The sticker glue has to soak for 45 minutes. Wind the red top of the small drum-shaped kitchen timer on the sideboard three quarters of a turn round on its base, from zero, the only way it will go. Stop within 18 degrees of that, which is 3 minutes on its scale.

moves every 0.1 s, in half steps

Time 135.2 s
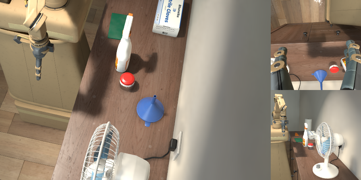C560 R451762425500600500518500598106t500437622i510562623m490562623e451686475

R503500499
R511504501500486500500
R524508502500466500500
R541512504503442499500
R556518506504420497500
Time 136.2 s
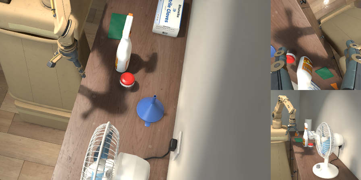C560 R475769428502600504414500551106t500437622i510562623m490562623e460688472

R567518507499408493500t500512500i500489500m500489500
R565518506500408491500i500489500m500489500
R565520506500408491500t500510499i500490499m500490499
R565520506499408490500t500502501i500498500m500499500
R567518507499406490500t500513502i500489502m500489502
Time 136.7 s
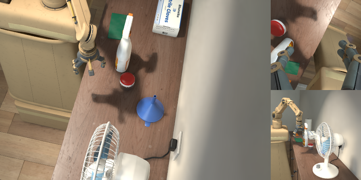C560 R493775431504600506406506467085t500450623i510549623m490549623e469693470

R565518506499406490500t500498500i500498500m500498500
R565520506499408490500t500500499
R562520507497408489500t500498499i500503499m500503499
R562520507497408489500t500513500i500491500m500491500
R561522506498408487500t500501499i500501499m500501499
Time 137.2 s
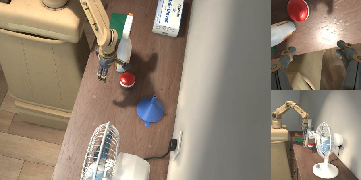C560 R510780433505599509466510406072t500457623i510543624m490543624e478701468

R559522505498408487500
R559522505496408486500t500494499
R556524506496408486500i500503500
R554526505496408486500m500501500
R554526505494408485500
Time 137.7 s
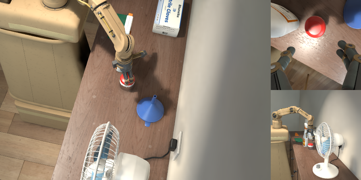C560 R524786435507599511544507410080t500453622i510547623m490547623e486713466

R545524505496420486500
R535520503497436489500
R522512501498460492500
R509504500498484495500
hold
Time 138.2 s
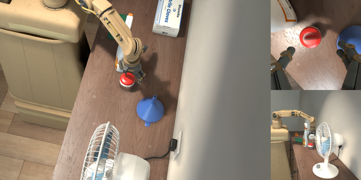C560 R532790436509599513582500442080t500453622i510547623m490547623e490723466

R499500497500500500500
hold
hold
R500504500
R494520506
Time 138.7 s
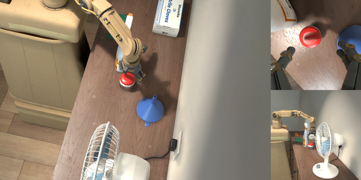C560 R532791436509599513582500442080t500453622i510547623m490547623e490723466

R488538509
R490548510
R494552511t500503500i500497500m500496500
R498544508t500509500i500492500m500491500
R500534504t500512500i500488500m500487500
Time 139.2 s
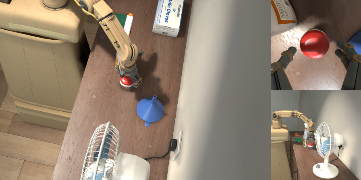C560 R530803439509599513582500442071t500457622i510543623m490542623e491725466

R501522503i500488500m500487500
R502512501t500506500i500489500m500494500
Rt500492500i500495500m500495500
Rt500499500i500496500m500496500
Rt500515498i500487498m500486498
Rt500531494i500477495m500477495
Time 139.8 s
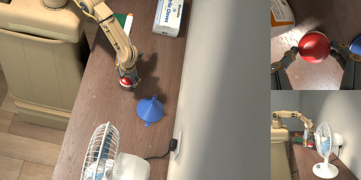C560 R530806439509599513582500442057t500461622i510532623m490531623e491727466

Rt500533491i500475493m500475493
Rt500535490i500471492m500471492
R501498498t500536489m500471491
R498494495
R492490489t500535490
R481490471
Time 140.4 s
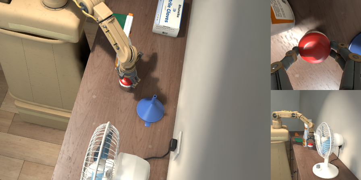C560 R529805438509599513582500442053t500463622i510531623m490530623e490726465

R473496458
R478504465
R489510483500504500500
R496514495500526500500
R498516499499552502500
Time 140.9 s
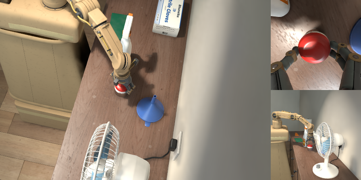C560 R525806431511599512577500436053t500463622i510531623m490530622e487730462

R498512499499576502500
R500512500500590500500
R500512500500594500500t500534490i500472492m500472492
R500512500502594501500
R500512500502590501500
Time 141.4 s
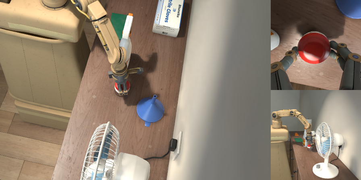C560 R524806431516599501507500400053t500462622i510530623m490529622e487721464

R500510500500584500500
R500510500500572500500
R501512498502556501500t500527495i500480496m500480496
R501510498501532503500t500510499i500493499m500493499
R501506498t500499500i500501500m500501500
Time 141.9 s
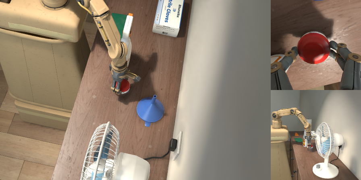C560 R524806431514599492452500412054t500461622i510530623m490529622e488717466

R501504498500502500500i500502500
R501500498t500499500i500502500m500502500
Rt500499500i500502500m500502500
R500498500502496501500t500496500i500507500m500508500
R502498501503478504500t500489500i500514500m500515500
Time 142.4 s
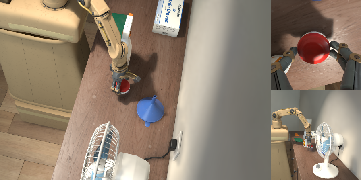C560 R524806431514599493452500412061t500458621i510533623m490533622e488717466

R503500499502456508500t500491501m500514501
R503500499502432513500t500496500
R503500499502416513500t500502500i500504500
R504502500501408514500t500503500
R504502500498404512500
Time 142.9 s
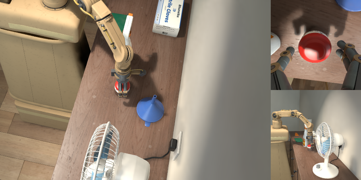C560 R524806431504600500515500401080t500452622i510546623m490546623e490724465

R503500499498404508500
R503500499498406504500t500504500i500496500m500498500
R502500501499416502500t500510500i500491500m500492500
R502500501499434502500t500512500i500487500m500489500
R500500500500462500500t500510500i500487500m500489500
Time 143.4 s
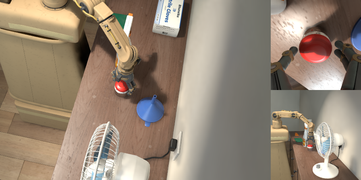C560 R525806432500600500578500438070t500458622i510541623m490543623e491727466

Rt500506500i500494500m500489500
Rt500492500i500499500m500495500
R501500498t500494500i500499500m500500499
Rt500509500i500489499m500492499
Rt500528495i500478496m500479496
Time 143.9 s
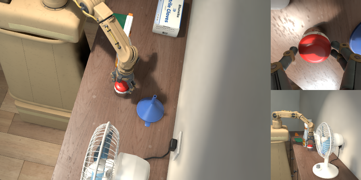C560 R525806431500600500585500447060t500459622i510533623m490533623e491727466

Rt500537490i500471493m500472493
hold
R500502500500504500500t500536489i500470492m500472492
R501508498500528500500
R499516497500558500500
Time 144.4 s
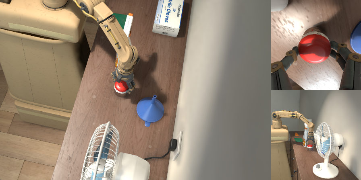C560 R525806431500600500580500439053t500463622i510531623m490530623e491727466

R499516497500584500500i500471492
R499516497502600501500
R499516497502608501500t500534490i500472492m500473493
R497516496502610501500
R497516496502608501500
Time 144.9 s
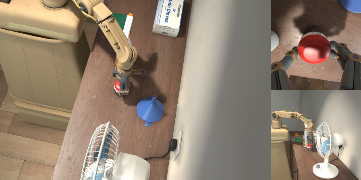C560 R524806431501600500501500400053t500462622i510530622m490530622e491728465

R499514497501608503500
R498514499499608502500
R498514499500608500500
R498514499502608501500
R498514499502608501500
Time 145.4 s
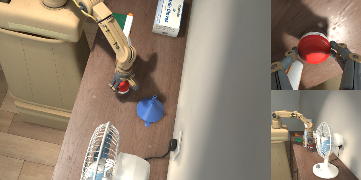C560 R524806431500600500416500445053t500462622i510530622m490530622e491727465

R498514499500608500500
R498514499499608502500
R498514499501608503500
R498514499502606501500
R498514499500592500500
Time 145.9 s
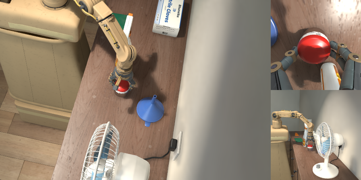C560 R524806432500600500409500541053t500462622i510530622m490530622e491726466

R499514497500574500500t500527495i500480496m500480496
R499512497502544501500t500509499i500493499m500493499
R499508497t500499500i500500501m500500501
R499506497t500499500i500501500m500501500
R499502497t500499500i500502500m500502500
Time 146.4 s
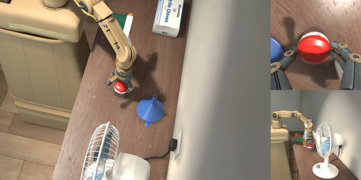C560 R524807432500600500428500570057t500460621i510531623m490531623e491726466

Rt500498500i500502500m500502500
Rt500495500i500507500m500507500
Rt500489500i500514500m500515500
Rt500491500m500513500
Rt500496501i500509500
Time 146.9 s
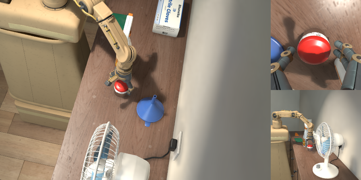C560 R523807432500600500428500570074t500453622i510540623m490541623e491725466

Rt500501501
R500500500t500504500i500500501m500499500
R500494500t500498500i500505500m500504500
R502484501t500497500i500501500m500501500
R502472501t500494500i500506500m500506500
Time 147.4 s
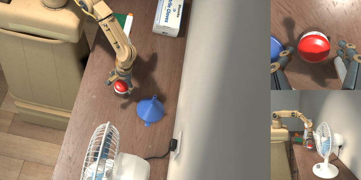C560 R523806432500600500428500570082t500451622i510548623m490547623e490724466

R500462500t500491500i500510500m500510500
R495446497t500489501i500514500m500511501
R487434495m500511500
R476430489t500494500m500507500
R468432484
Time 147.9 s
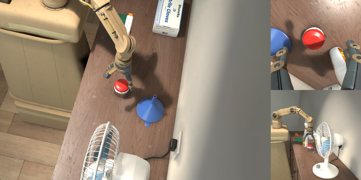C560 R521790431500600500428500570106t500438623i510562623m490562623e487713467

R466446483
R467462486
R478480490
R491492495
hold
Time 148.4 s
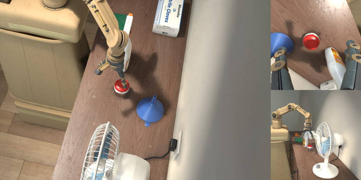C560 R514780428500600500428500570106t500436622i510562623m490563623e482706467

hold
hold
hold
hold
hold
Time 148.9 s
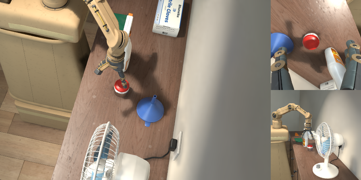C560 R514780428500600500428500570106t500436622i510562623m490563623e483706467

hold
hold
hold
hold
hold
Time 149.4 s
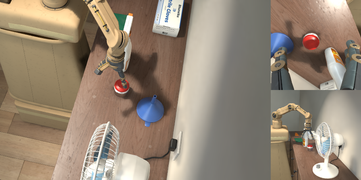C560 R514781428500600500428500570106t500436622i510562623m490563623e483706467

hold
hold
hold
hold
hold
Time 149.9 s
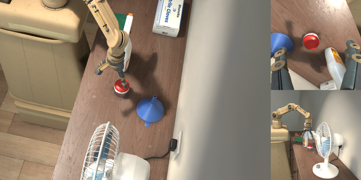C560 R514781428500600500428500570106t500436622i510562623m490563623e483706467

done
